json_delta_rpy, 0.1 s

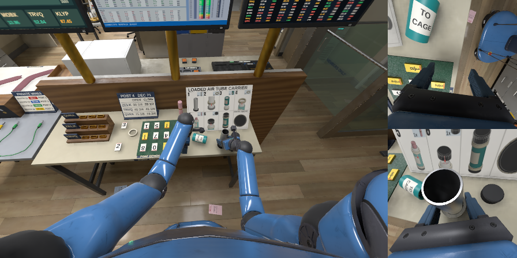R 597 -231 67, 70 21 -68, 29 -96 0, 58. L 563 7 90, 1 7 -100, -100 9 0, 82. Base. Camera 104 -6 848, 60 -5 -80, -9 -100 0

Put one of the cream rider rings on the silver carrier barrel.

{"right": {"position": {"x": 0.8, "y": -0.1, "z": -7.1}, "grip": 0.54}}
